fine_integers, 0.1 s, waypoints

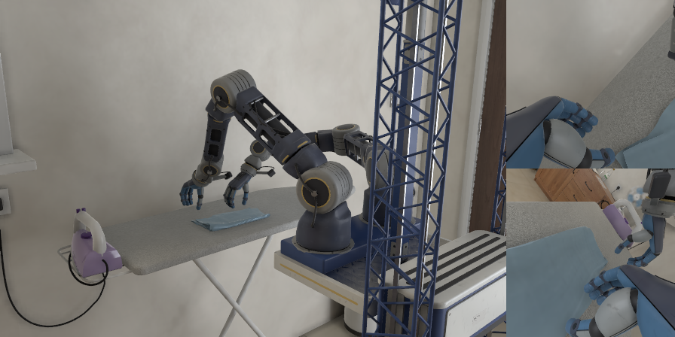R 762 -2 918, 5 2 -100, 0 100 2, 40, tips 12 13 104, 17 66 105, 3 66 105, -11 66 102. L 793 169 944, 10 1 -99, -99 -8 -10, 36, tips 13 -15 105, 17 -63 106, 3 -64 105, -10 -64 102. Camera -619 1012 1498, 76 -60 -25, -62 -79 0
76174,-154,91799,-13,30870,290,3982,1228,1311,10427,1740,6553,10547,318,6554,10536,-1087,6618,10249,79256,16874,94377,-22509,20766,-1060,3588,1266,-1507,10450,1732,-6348,10553,319,-6361,10532,-1038,-6378,10216

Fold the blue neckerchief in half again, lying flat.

76134,37,89324,-20,30883,262,4375,1228,1111,10427,1740,6753,10547,319,6754,10536,-1087,6818,10249,79243,16914,94377,-22547,20816,-1014,3571,1287,-1503,10452,1728,-6354,10551,323,-6367,10528,-1035,-6384,10213
